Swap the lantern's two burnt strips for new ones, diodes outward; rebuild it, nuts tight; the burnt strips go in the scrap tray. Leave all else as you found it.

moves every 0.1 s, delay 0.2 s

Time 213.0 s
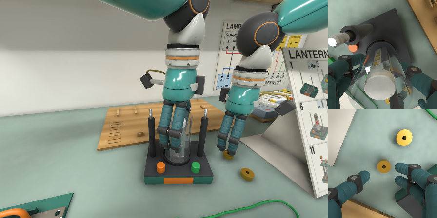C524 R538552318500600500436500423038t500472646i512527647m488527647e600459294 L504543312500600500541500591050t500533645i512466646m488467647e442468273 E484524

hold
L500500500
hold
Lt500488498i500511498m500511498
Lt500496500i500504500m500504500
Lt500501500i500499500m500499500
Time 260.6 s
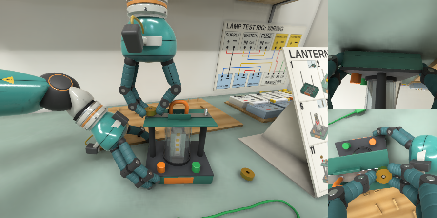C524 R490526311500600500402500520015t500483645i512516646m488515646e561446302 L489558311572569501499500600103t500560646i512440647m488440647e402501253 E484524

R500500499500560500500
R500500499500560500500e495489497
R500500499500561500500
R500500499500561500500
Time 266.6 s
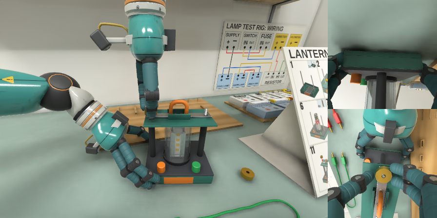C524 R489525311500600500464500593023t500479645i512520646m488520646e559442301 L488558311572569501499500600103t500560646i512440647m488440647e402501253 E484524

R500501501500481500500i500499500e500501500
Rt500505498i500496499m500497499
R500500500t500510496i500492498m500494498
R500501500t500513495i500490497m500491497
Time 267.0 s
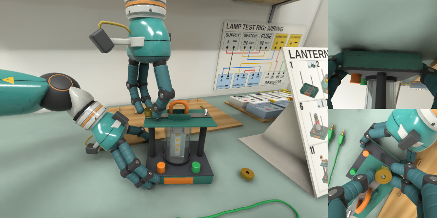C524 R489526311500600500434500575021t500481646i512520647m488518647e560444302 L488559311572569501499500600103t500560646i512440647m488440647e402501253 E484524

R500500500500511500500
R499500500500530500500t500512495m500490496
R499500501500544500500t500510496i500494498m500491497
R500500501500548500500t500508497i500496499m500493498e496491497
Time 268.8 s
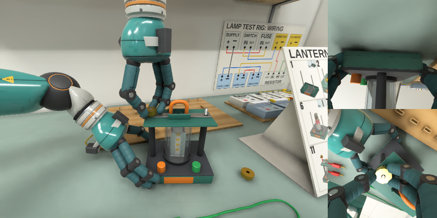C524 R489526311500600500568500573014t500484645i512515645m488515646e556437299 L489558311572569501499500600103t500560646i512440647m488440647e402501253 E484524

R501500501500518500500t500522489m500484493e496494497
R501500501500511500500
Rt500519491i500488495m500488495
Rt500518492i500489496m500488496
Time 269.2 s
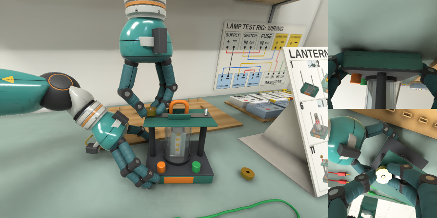C524 R489526311499600500583500555008t500486644i512512645m488512645e556435299 L489558311572569501499500600103t500560646i512440647m488440647e402501253 E484524

Rt500524489i500484494m500483493
Rt500502500i500499501m500500501
Rt500509497i500494499m500494498
R501502500500501500500t500518493i500487496m500487495
R501502500500508500500t500505498i500497499m500496498
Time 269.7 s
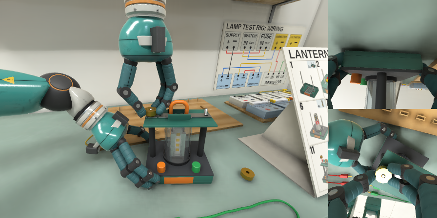C524 R489526311500600500585500553017t500481646i512516646m488515647e555435298 L489558311572569501499500600103t500560646i512440647m488440647e402501253 E484524

R501502500500516500500t500513495i500491497m500490496
R501502500500520500500t500520492i500486495m500484494
R501502499500521500500t500521491
R501503498501516501500t500522490i500486494m500482493
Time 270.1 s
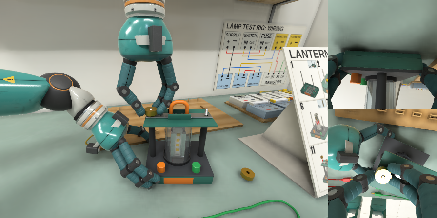C524 R489525311500600500591500541019t500480646i512516647m488517647e555434298 L489558311572569501500499600103t500561646i512440647m488440647e402501253 E484524

R501503497501509501500t500521491i500488495 L499501500499498500500
Rt500502500i500504502m500496499
Rt500506498i500500501m500492497
R502503496t500509497i500499500m500490496
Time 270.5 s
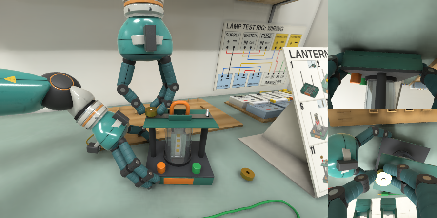C524 R489525312501600500596499528014t500483645i512509644m488519648e554434298 L489558311572569500501499600103t500561646i512440647m488440647e402501253 E484524

Rt500506498i500501500m500492497
Rt500500499i500506501m500496498
Rt500496500i500509501m500500498
Ri500509501
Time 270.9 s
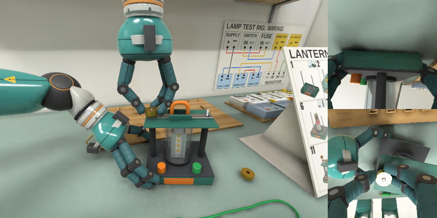C524 R489525312501600500596499527015t500483646i512510645m488520648e554434298 L489558311572569500500499600103t500560646i512440647m488440647e402501253 E484524

hold
hold
hold
R503502496
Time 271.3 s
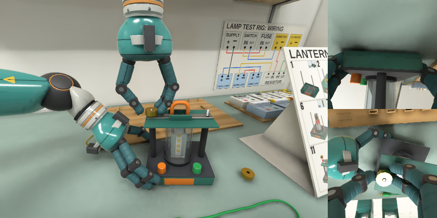C524 R489525312501600500596499526024t500479646i512519646m488521648e554434297 L489558311572569500500500600103t500560646i512440647m488440647e402501253 E484524

hold
R503502496499498501500
R503501496499487501500
R504500496500474501500t500497500i500502500m500502499
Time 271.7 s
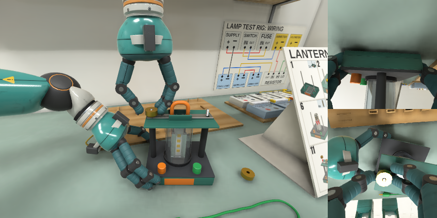C524 R489525312501600500596499526024t500479646i512520646m488521648e554433297 L489558311572569500500500600103t500560646i512440647m488440647e402501253 E484524

R504500497500459501500e509505502
R503500499499448501500i500502500m500503499e508508503
R500500500499444501500
R500502500500444500500
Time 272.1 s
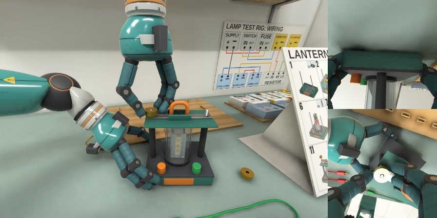C524 R489525311501600500575499567028t500477646i512522646m488522647e555435298 L489559311572569500500500600103t500560646i512440647m488440647e402501253 E484524

R500503501500446500500e505510505
R501503501500452500500t500504500i500496500m500496500
R500502500500470500500t500505500i500495500m500495500
R500500500500488500500t500505500m500495500
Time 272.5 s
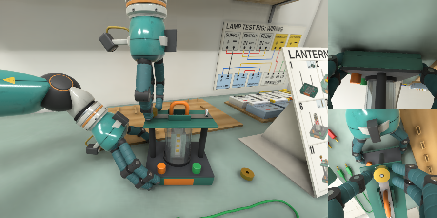C524 R490526311500600500503500600029t500476646i512522646m488522647e558440300 L489558311572569500500500600103t500560646i512440647m488440647e402501253 E484524

Rt500501500i500495500m500495500
Rt500503499i500499500m500499500
R500501501500500500500t500507498i500497499m500497499
Rt500510496i500496498m500495498
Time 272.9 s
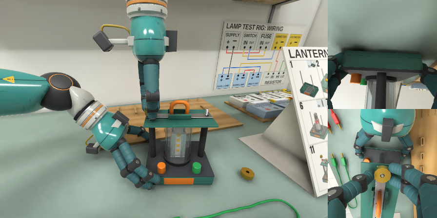C524 R490526311500600500484500599020t500479646i512517647m488517647e559441301 L489558311572569500500500600103t500560646i512440647m488440647e402501253 E484524

Rt500507497i500497498m500497498
Rt500508497i500497498m500496498
R500500501500502500500t500510496i500494498m500495498
R500500501500511500500t500517493i500490496m500490496
R501500500500520500500t500520491i500487495m500488495
R501500500500525500500
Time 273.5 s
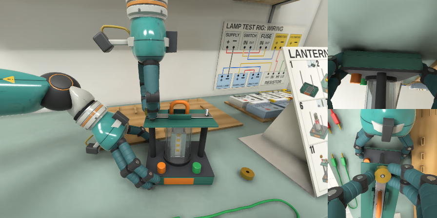C524 R490526311500600500485500599017t500481645i512516645m488515645e559441301 L489558311572569500500500600103t500560646i512440647m488440647e402501253 E484524

R501500501500528500500t500519492i500486495m500488496e497493497
R501500501500529500500
R501500501500529500500
R501500501500527500500
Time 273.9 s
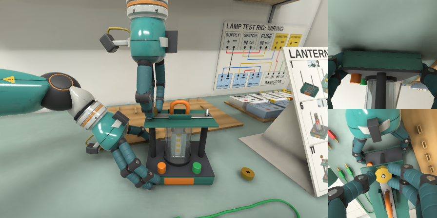C524 R490526310500600500519500598014t500483644i512515645m488514645e558440300 L489558311572569500500500600103t500560646i512440647m488440647e402501253 E484524

R501500500500524500500
R501500500500515500500
hold
hold
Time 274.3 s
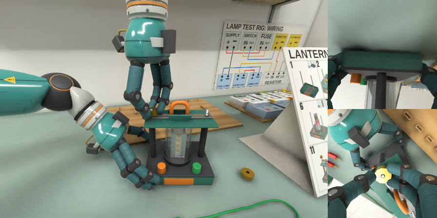C524 R490526311500600501554500584014t500483645i512515645m488513645e558438300 L489558311572569500500500600103t500560646i512440647m488440647e402501253 E484524

Rt500515494i500490497m500491497
Rt500505498i500497499m500497499
Rt500499500i500501500m500501500
Rt500498500i500502500m500502500
Rt500497500i500503500m500503500
Rt500497500i500504500m500504500
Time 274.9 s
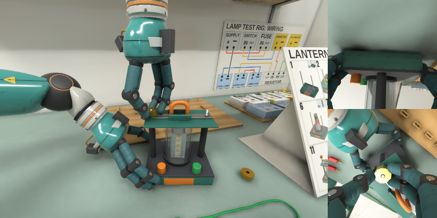C524 R490526311500600501558500581017t500481645i512516646m488515646e558438300 L489558311572569500500500600103t500560646i512440647m488440647e402501253 E484524

Rt500494500i500507500m500508500
Ri500508500
Ri500505501m500506501
hold
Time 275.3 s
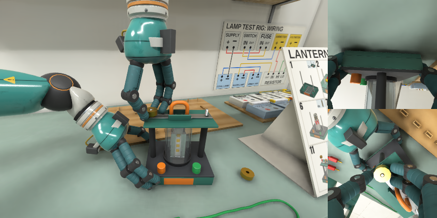C524 R490526311500600500558500581027t500476645i512521646m488520646e558438300 L489558311572569500500500600103t500560646i512440647m488440647e402501253 E484524

R500498501
R500487501
R500474500500499500500e503486494
R502468500500495500500e506483492
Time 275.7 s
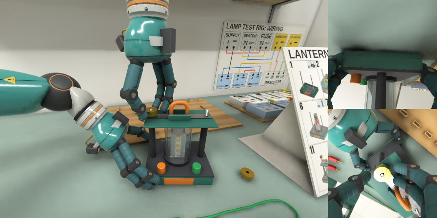C524 R490525311500600500558500581034t500474645i512525647m488524646e558438299 L489558311572569500500500600103t500560646i512440647m488440647e402501253 E484524

R506468499499489500500t500498500i500502500m500503500
R513474499499476500500
R519482498500465499500m500502500
R524493497500458499500e525502498
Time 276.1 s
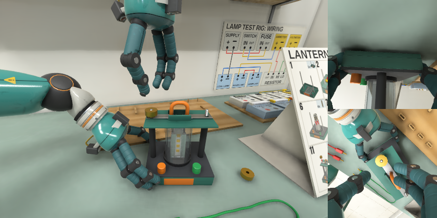C524 R492512310499600500548500588035t500473645i512526647m488526647e561432297 L489559311572569500500500600103t500560646i512440647m488440647e402501253 E484524

R525503496500455500500e526506499
R526508497500453500500e527510500
R526509497499453500500e526511499
R525508497500453500500
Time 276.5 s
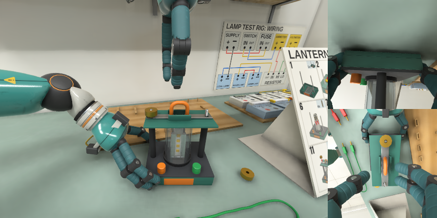C524 R502510309500600500486500599038t500472645i512527647m488527647e572432296 L489558311572569500500500600103t500560646i512440647m488440647e402501253 E484524

R525508496500453500500
R526510496500453499500
R526510497500453499500e524508494
R525509497500453500500e523507492
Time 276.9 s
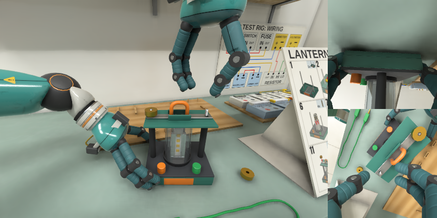C524 R513514307500600500426500567038t500472645i512527647m488527647e584437295 L489558311572569500500500600103t500560646i512440647m488440647e402501253 E484524

R524509497500454500500e523508492
R525509496500454500500e521509491
R525511496499453499500e522510491
R525512496500453499500e521508489
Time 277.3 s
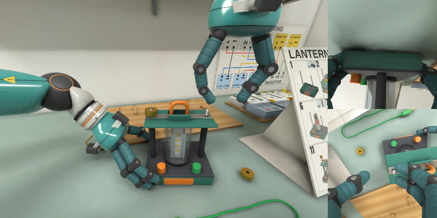C524 R524517306500600501400500503038t500472645i512527647m488527647e594441292 L489558311572569500500500600103t500560646i512440647m488440647e402501253 E484524

R525517496500454500500e520509489
R524525497500456500500e518512491
R521533498500461500500e513516495
R516535498500471500500e509515498
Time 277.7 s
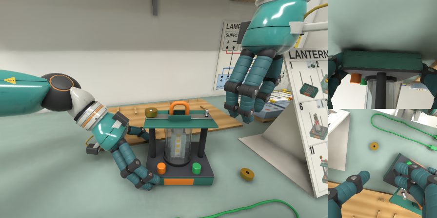C524 R535524304500600500421500439038t500472645i512527647m488527647e604445287 L489559311572569500500500600103t500560646i512440647m488440647e402501253 E484524

R511536499500481500500e504514501
R506536499500489500500
R503536500500494500500
R502534500
